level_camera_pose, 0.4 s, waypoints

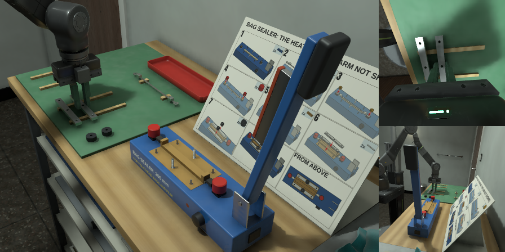R -278 539 918, 0 100 -1, 81 0 59, 15. Base. Camera 571, 0 55 83, 100 -1 0
R431635479500600499581500559015 B500500500

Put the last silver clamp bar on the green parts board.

R431635479500600499581500559030
